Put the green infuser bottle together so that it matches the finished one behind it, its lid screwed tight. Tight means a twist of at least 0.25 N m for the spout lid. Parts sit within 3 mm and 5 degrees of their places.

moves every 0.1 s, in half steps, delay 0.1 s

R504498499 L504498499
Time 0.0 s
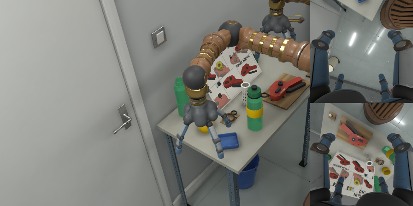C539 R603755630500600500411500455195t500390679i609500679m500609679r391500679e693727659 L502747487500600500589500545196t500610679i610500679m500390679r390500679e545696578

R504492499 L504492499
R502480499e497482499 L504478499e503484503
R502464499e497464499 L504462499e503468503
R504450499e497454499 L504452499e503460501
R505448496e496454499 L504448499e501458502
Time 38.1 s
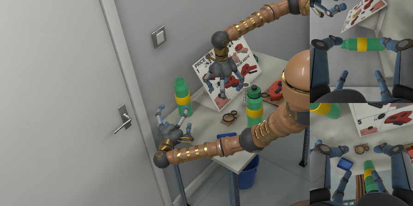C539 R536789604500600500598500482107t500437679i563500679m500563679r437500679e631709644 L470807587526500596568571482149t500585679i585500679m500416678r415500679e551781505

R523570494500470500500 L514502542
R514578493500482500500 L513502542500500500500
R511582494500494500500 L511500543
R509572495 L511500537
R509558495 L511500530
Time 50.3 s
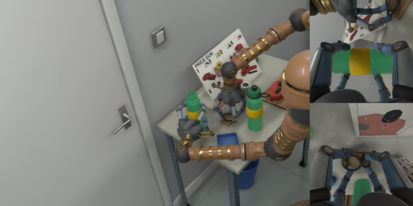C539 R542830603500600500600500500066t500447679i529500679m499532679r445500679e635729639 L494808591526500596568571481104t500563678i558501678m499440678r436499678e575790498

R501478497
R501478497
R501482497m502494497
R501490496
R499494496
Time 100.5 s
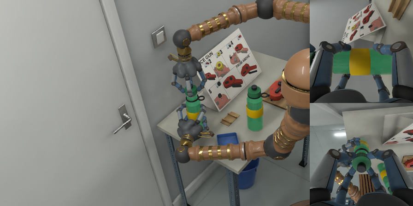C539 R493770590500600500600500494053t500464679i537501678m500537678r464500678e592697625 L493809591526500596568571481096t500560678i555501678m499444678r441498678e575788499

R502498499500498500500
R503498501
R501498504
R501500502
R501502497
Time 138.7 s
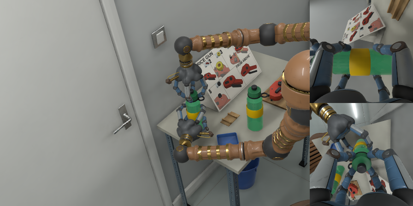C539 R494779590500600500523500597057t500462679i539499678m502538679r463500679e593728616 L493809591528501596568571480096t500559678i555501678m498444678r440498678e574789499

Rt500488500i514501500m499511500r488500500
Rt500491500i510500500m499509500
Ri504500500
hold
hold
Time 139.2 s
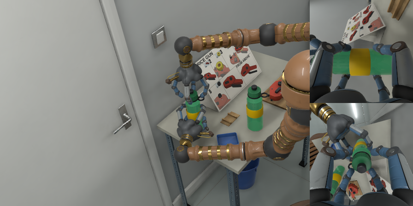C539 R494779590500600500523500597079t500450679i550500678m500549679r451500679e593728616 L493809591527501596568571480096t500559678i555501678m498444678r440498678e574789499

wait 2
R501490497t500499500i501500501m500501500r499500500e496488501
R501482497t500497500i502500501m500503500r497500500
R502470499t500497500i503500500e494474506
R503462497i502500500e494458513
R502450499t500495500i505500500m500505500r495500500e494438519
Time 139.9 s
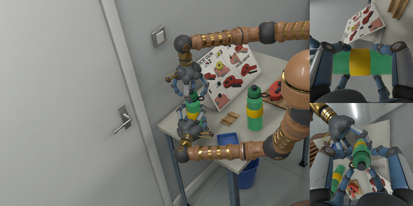C539 R494775590500600500523500597084t500448679i552500679m500552679r448500679e592725618 L493809591527501596568571480096t500559678i555501678m498444678r440498678e574789499

R500444500t500498500i502500500m500503500r497500500e493440515
R501442502500496500500t500493500i507500500m500507500r493500500
R503444501500492500500t500498500i502500500m500502500r498500500e494454506
R505450502498486501500t500493500i507500500m500507500r493500500
R513456506498480501500t500498500i502500500m500502500r498500500e503454514
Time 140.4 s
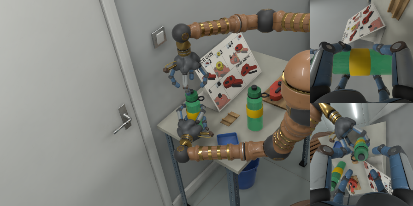C539 R493761591500600501520499598096t500442679i558500679m500558679r442500679e591710622 L493809591527501596568571480096t500559678i555501678m498444678r440498678e574789499

R520460508500478500500t500493500i507500500m500507500r493500500e512446521
R528458514500478500500t500498500i503500500m500502500r498500500e519444525
R538462517499476498500t500493500i507500500m500507500r493500500
R544464516499476498500t500498500i503500500m500503500r497500500e530474526
R546466518500478500500t500493500i507500500m500508500r492500500e538460529
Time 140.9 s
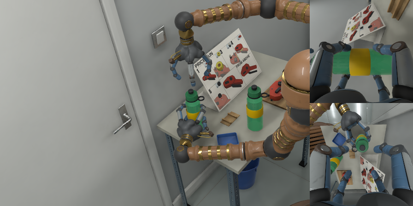C539 R499750594500600501499499600108t500436679i564500679m500563679r437500679e596698628 L493809591527501596568571480096t500559678i555501678m498444678r440498678e574789499

R550468521500480500500t500498500i502500500m500503500r497500500e542458530 Le491496505
R550470523497480499500t500493500i507500500m500507500r493500500 L504498499
R549478525497480499500t500498500i503500500m500502500r498500500
R548476528499482498500t500493500i508500500m500507500r493500500e542480523
R551484525499484498500t500498500i503500500m500503500r497500500e547458524 Le489496506
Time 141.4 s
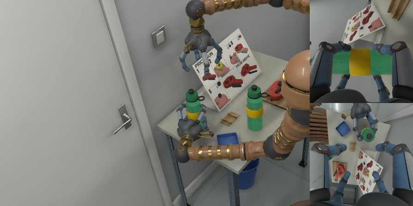C539 R512742600499600500479500598123t500428679i571500679m500571679r429500679e609691637 L494809591527501596568571480096t500559678i555501678m498444678r441498678e574789499

R550486523499484498500t500493500i507500500m500508500r492500500 Le492504507
R552488522499484498500t500498500i503500500m500503500r497500500 Le494512508
R552488522500486500500t500493500i508500500m500507500r493500500 Le495512510
R552492522500486500500t500497500i503500500m500503500r497500500 Le495510510
R545496520499486498500t500492500i508500500m500508500r492500500e539500514
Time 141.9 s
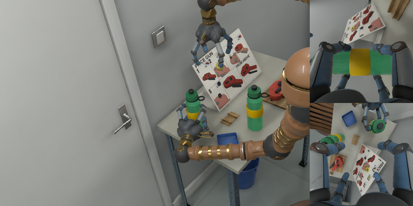C539 R526739607499600500464500593136t500422679i578500679m500578679r422500679e623685643 L494809591527501596568571480096t500559678i555501678m498444678r441498678e574787498

R536498517499490498500t500498500i502500500m500503500r497500500
R525496512501494497500t500493500i507500500m500507500r493500500
R519498506499496498500t500494500i506500500m500506500r494500500
R509496501500498500500
R504498499
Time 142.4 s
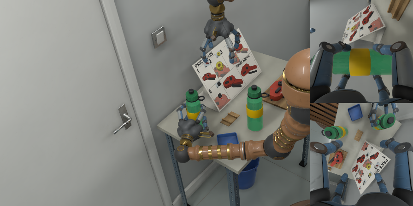C539 R535738612500600500455500590154t500413679i587500679m500587679r413500679e632685646 L494809591527501596568571480096t500559678i555501678m498444678r441498678e574788499

hold
hold
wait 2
R499498496
R498498494
hold
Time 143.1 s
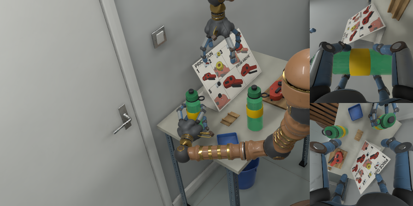C539 R536738612500600500455500590159t500410679i589500679m500589679r411500679e633685646 L494809591527501596568571480096t500559678i555501678m498444678r441498678e574788499

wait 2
Lt500494499i493496499m504508499r508504499
Lt500501500i499500500m500501500r501500500
Li501500500m500499500r499500500
Lt500501500i502499500m501498500r499501500
Lt500502500i502499500m501498500r498501500
Lt500503500i503499500m501497500r498501500
Lt500509500i513498500m502489500r491502500
Lt500516500i519498500m503482500r483503500
Lt500518500i521499500m502480500r481502500
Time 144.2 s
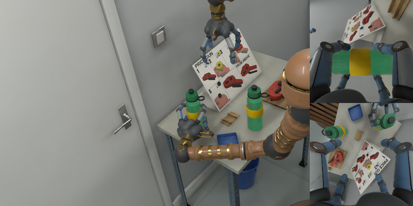C539 R536738612500600500455500590159t500410679i589500679m500589679r411500679e632685646 L494809591527501596568571480107t500565678i560501678m498439678r436498678e574788499

Lt500515500i517500500m501483500r484501500
Lt500508500r492501500
hold
hold
hold
hold
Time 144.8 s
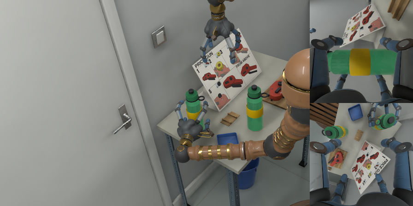C539 R536738612500600500455500590159t500410679i589500679m500589679r411500679e632685646 L494809591527501596568571480150t500585679i584500678m500416678r416500679e574788499

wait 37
L499498490
L497498478
L491498463t500501500i502500500m500498500r498500500
L489496449t500500501i501500500m500499500r499500500
L486494437t500502500i502500500m500498500r498500500
L484492431t500501500
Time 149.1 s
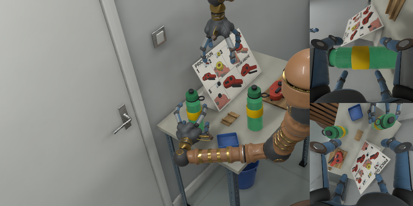C539 R536738612500600500455500590159t500410679i589500679m500589679r411500679e632685646 L492808584527501596568571480151t500585679i585500678m500415678r415500679e574790496

L483494427502502499500t500502500i503500501m500497501r497500501e481520464
L482494430i502500500m500498500r498500500e478522455
L481494428t500502500i502500500m500498500r498500500e478518448
L481494428t500502500i502500500m500498500r498500500
L484498436e481508464
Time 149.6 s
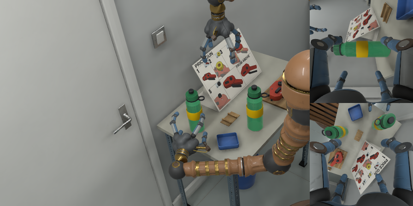C539 R535738612500600500455500590159t500410679i589500679m500589679r411500679e632685646 L487807565528501596568571480156t500588679i588500679m500412679r412500679e570795484

L489496449e484508465
L493498462
L495498474
L498498488
L501498496
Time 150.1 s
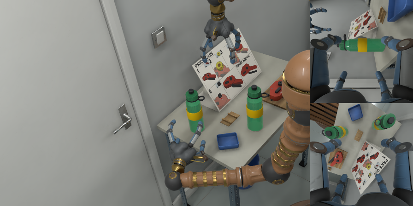C539 R535738612500600500455500590159t500410679i589500679m500589679r411500679e632685646 L483806552528500596568571480159t500589679i589500679m500411679r411500679e567797476

hold
hold
hold
hold
hold
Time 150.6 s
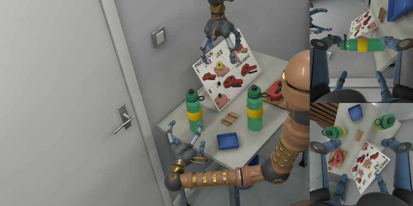C539 R535738612500600500455500590159t500410679i589500679m500589679r411500679e632685646 L483806552528500596568571480159t500589679i589500679m500411679r411500679e567797476

hold
hold
hold
hold
hold
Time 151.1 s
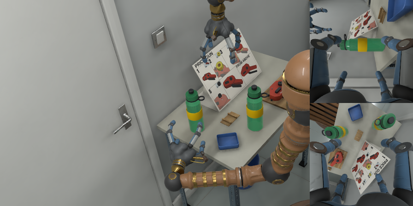C539 R535738612500600500455500590159t500410679i589500679m500589679r411500679e632685646 L483806552528500596568571480159t500589679i589500679m500411679r411500679e567797476

done
